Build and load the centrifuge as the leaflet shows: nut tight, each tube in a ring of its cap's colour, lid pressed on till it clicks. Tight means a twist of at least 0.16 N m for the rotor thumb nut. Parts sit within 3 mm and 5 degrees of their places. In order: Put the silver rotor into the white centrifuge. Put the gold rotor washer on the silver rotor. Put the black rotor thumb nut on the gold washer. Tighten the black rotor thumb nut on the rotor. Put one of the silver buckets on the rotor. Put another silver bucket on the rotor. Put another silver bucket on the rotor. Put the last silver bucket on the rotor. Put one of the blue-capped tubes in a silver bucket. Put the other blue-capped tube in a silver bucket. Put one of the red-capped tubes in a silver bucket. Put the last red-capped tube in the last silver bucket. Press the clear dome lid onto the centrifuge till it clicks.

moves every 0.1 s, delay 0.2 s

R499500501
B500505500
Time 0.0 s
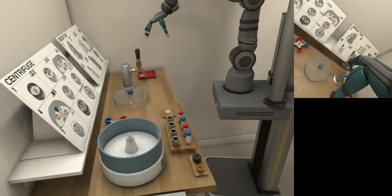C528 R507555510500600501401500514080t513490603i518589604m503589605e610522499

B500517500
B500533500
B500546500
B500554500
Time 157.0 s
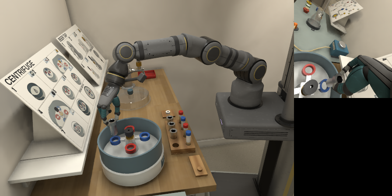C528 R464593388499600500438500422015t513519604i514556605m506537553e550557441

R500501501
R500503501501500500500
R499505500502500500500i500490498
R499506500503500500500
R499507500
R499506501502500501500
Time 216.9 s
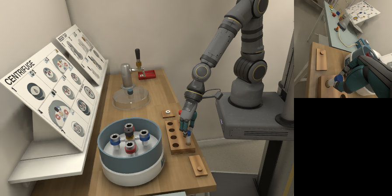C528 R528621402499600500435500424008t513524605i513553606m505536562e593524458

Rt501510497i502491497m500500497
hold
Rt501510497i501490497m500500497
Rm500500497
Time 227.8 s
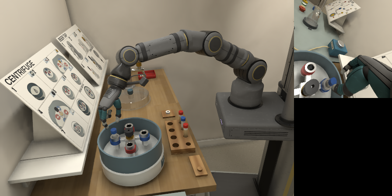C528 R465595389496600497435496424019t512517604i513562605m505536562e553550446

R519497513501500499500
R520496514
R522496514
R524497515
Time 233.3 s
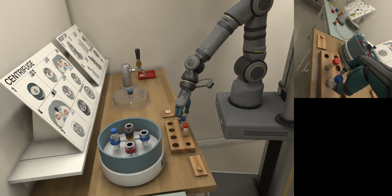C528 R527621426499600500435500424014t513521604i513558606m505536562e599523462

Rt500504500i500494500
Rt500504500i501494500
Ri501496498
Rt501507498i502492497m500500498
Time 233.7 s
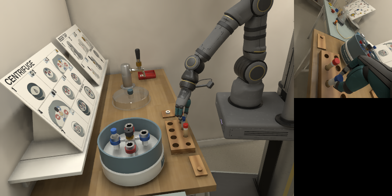C528 R527621426499600500435500424008t513524605i513553606m505536562e599523462

Rt501510497i501491497m500500497
hold
Rt501511497i501490497m500500497
Rt501510497
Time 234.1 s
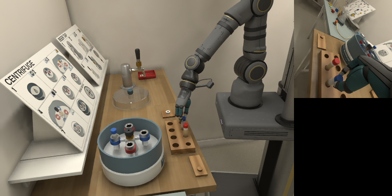C528 R527621426499600500435500424007t513524605i513551605m505537560e599523462

Rm500500497
hold
hold
Ri502489497m500500498
hold
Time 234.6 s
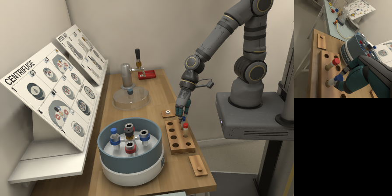C528 R527621426499600500435500424006t513525604i513552606m506537556e599523462

hold
R500499501m500501498
R500495501
R500490501
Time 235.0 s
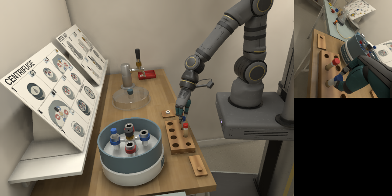C528 R527621426499600500435500424007t513525604i513551606m506537554e599523462

R499485501
R499481501
R499478501
R499475501
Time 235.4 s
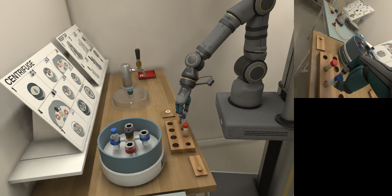C528 R527615426499600500435500424007t513525604i513551606m506538553e603523462

R499472501
R499470500
R498468500
R497468498
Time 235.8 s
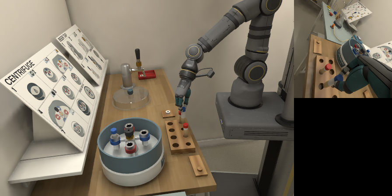C528 R526607426499600500435499424007t513525604i513551606m506538553e609523463

R492467494
R487466489
R482468484
R480472481
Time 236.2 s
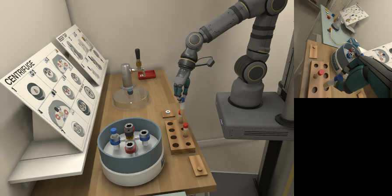C528 R524595424499600500435500424007t513525604i513551606m506538553e611523462

R478480479
R477487479
R475494478
R474496477
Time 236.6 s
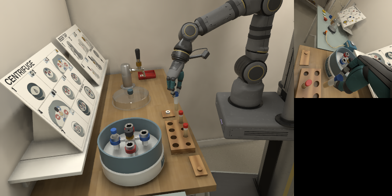C528 R517587417499600501435500424007t513525604i513551606m506538553e605523461

R473498475
R472498475
R472498475
R472498476
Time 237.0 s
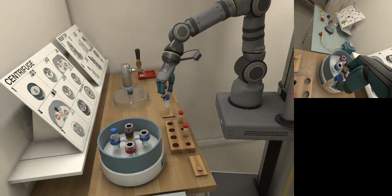C528 R508586408499600501435500424007t513525604i513551606m506538553e593524460

R474499476
R476500477
R478500479
R480501482
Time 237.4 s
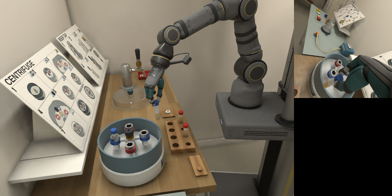C528 R498586400500600501435500424007t513525604i513551606m506538553e582527458

R482501485
R485503486
R487503489
R490503491
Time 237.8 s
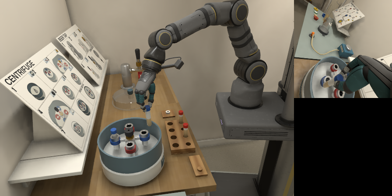C528 R492587393499600501435500424007t513525604i513551606m506538553e574530455

R493502495
hold
hold
hold
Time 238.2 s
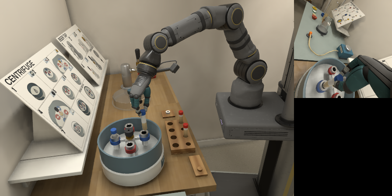C528 R489588391499600501435500424007t513525604i513551606m506538553e571532453

hold
R500501502498500501500
R499504503497500502500t502510498
R499505503497500503500
R499506502
R500506501
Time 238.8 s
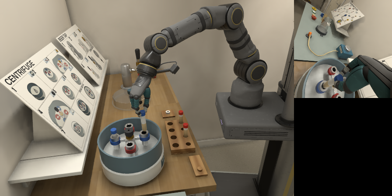C528 R489589391498600498435497424007t513525604i513551606m506538553e571532454

R500507501
R500507501
R500506501
R500506501
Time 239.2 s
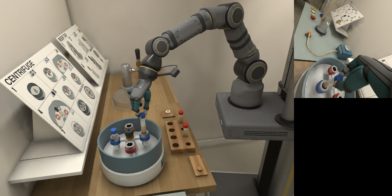C528 R488591391496600497435496424007t514524605i513551606m506538553e571532454

R500506501
R500507501
R500507501
R500507501
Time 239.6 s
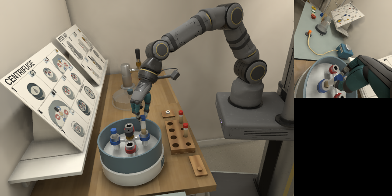C528 R488594391496600497435496424007t514524605i513551606m506538553e571532454

R500506501
R500507501
R500507501
R500507501
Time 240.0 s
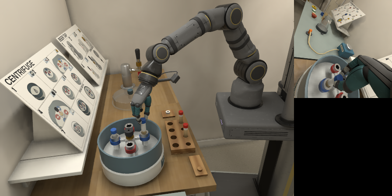C528 R488596391496600497435496424007t514524605i513551606m506538553e570532454

R500506501
R500506501
R500507501
R500507502
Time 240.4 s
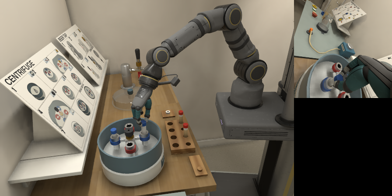C528 R489599391496600498435496424007t514524605i513551606m506538553e570533454

R500507502
R500506501
R500507501
R500507501
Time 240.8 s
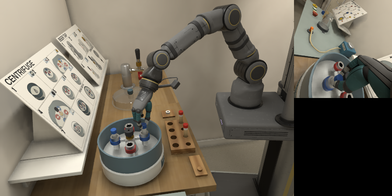C528 R489601391496600498435496424007t514524605i513551606m506538553e569533454

R500507501
R500499501
hold
hold
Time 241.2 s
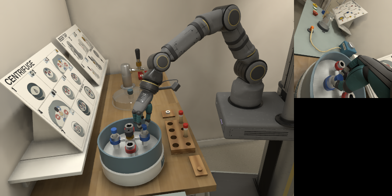C528 R489603391496600497435495424007t514525605i514551606m506538553e569533454

hold
hold
hold
R499499501t500505498i501495498
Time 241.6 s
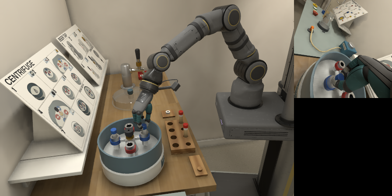C528 R489603391496600498435496424005t514526605i514549605m506538553e569533454

Rt500501500i500499500
Rt500499500i500501500
Rt500499500i500501500
Rt500498500i500502500
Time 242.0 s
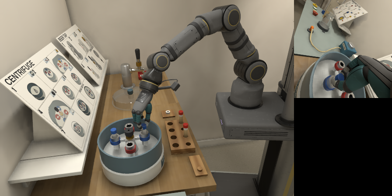C528 R488602391496600498435496424007t514524605i514551606m506538553e569533454

Rt500497500i499503500
Rt500493500i500508500m500499502
Rt499493500i499509500m500498504
Rt499496500m500498504
